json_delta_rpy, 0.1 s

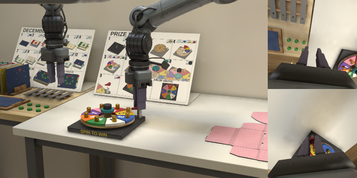R 348 -80 61, 0 0 -100, -70 -71 0, 19. L 379 270 112, 0 0 -100, -2 -100 0, 29. Base. Camera -765 -542 421, 89 39 -24, 40 -92 -1

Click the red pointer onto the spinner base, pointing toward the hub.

{"right": {"position": {"x": -0.1, "y": 0.4, "z": 1.3}, "grip": 0.00}}
